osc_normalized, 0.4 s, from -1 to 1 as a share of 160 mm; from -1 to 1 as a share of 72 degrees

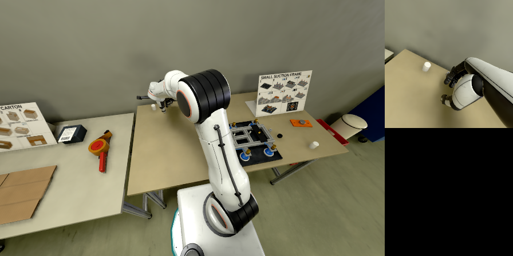R 738 209 99, 8 1 -100, 98 -18 8, 33, tips 21 39 177, 34 93 178, 9 94 178, -14 57 94, -30 55 85. Base. Camera 17 143 725, 62 -12 -78, -19 -98 0

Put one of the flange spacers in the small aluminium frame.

[0.277, -0.062, -0.039, 0.028, 0.000, -0.218, 0.51, 0.000, 0.000, 0.000, 0.000, 0.000, 0.000, 0.000, 0.000, 0.000, 0.000, 0.000, 0.000, 0.000, 0.000, 0.000, 0.000, 0.000, 0.000]
